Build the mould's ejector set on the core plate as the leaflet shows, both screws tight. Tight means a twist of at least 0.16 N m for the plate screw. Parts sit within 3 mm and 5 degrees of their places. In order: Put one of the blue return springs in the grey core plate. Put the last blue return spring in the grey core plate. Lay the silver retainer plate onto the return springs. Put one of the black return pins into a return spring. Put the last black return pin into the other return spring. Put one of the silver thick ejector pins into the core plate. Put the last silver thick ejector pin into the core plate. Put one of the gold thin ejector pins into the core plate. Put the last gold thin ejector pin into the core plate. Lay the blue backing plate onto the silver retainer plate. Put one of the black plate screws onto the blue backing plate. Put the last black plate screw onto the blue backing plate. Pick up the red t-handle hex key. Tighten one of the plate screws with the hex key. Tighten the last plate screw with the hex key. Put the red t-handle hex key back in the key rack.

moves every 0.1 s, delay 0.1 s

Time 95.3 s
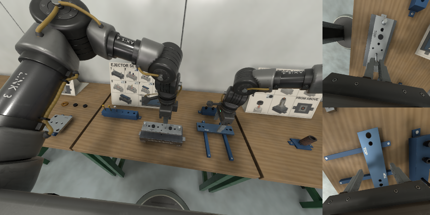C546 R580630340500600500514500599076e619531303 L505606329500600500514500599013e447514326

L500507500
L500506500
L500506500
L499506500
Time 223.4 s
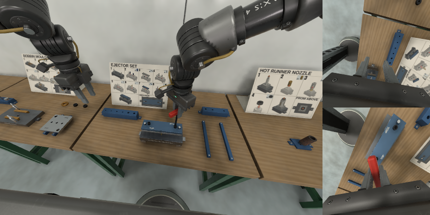C546 R517592327501600500444500583018e567491301 L422577337500600500515500599040e379498294

R500501500500510500500
R500501500500509500500
R500502500500509500500
R500501500500509500500
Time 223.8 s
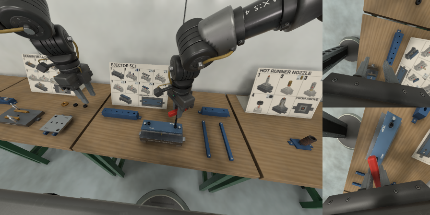C546 R517592327501600500455500589018e567492301 L422577337500600500515500599040e379498294

R500501500500509500500
R500501500500509500500
R500501500500509500500
R501502500500509501500
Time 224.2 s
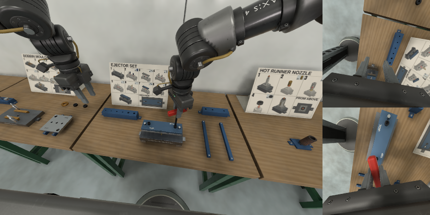C546 R517592327501600500466500594018e567492301 L422577337500600500515500599040e379498294

R501501500500509501500
R500501500500510500500
R500501501499510500500
R500502501499509500500
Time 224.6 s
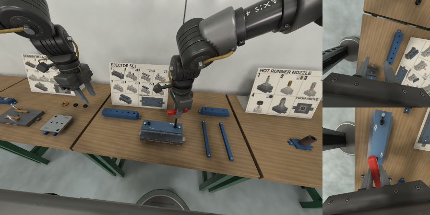C546 R517592327500600500477500597018e568493302 L422577337500600500515500599040e379498294

R500502500500509500500
R500501499501509500500
R500501500500509500500
R500501500500509500500
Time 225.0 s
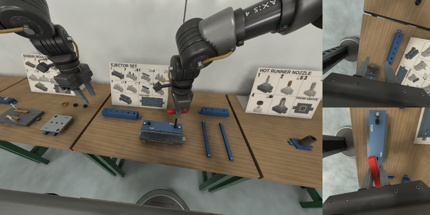C546 R517592327501600500490500600018e568494303 L422577337500600500515500599040e379498294

R500501500500509500500
R501501500500509501500
R501501500500509501500
R500501500500509500500
